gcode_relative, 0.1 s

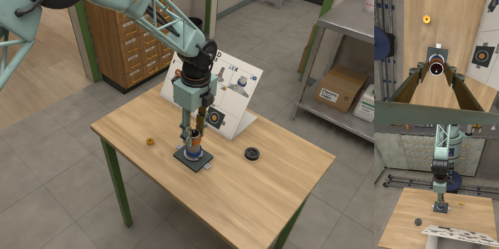R 920 20 124, 0 1 -100, 100 0 0, 54. Camera 354 -473 897, 53 49 -69, 68 -73 0

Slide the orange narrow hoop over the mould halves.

G91 G1 X-0.3 Y-0.2 Z-1.9 A0.0 B0.0 C0.0 S48.4
